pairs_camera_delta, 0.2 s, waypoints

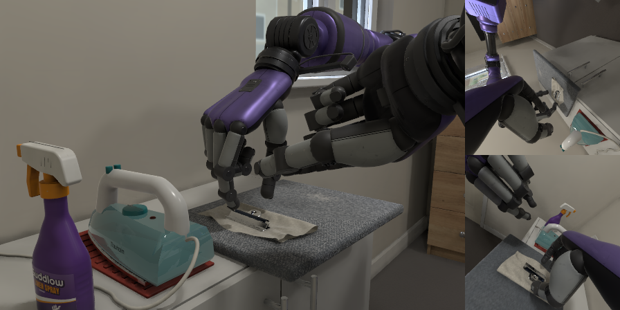R 36 75 795, 1 98 20, -73 15 -67, 40, tips 26 37 213, 26 129 215, 11 76 130, -17 70 115, -37 68 104. L 73 15 585, -83 30 48, -51 -2 -86, 23, tips 26 -47 218, 26 -116 219, 11 -77 130, -17 -70 116, -38 -68 104. Camera 1112, -1 -98 -20

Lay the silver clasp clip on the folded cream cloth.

R: position x=+12 y=-2 z=-5 rotation rx=+0.0 ry=-0.5 rz=-0.2 grip=+4 thumb thumb_x=+1 thumb_y=-3 thumb_z=+4 index index_x=+0 index_y=+2 index_z=+3 middle middle_x=+0 middle_y=+0 middle_z=+0 ring ring_x=+0 ring_y=+0 ring_z=+0 little little_x=+0 little_y=-1 little_z=+0 | L: position x=+0 y=+0 z=+0 thumb thumb_x=+0 thumb_y=+0 thumb_z=+0 index index_x=+0 index_y=-1 index_z=+0 middle middle_x=+0 middle_y=+0 middle_z=+0 ring ring_x=+0 ring_y=-1 ring_z=+0 little little_x=+1 little_y=+0 little_z=-1
